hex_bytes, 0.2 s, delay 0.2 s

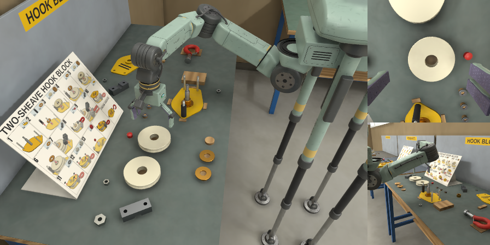R -106 646 697, 0 100 0, -92 0 39, 120. Base. Camera 1603, 0 68 73, 100 0 0

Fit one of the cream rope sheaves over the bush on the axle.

7FB8008008037FC80E00081E81A80A
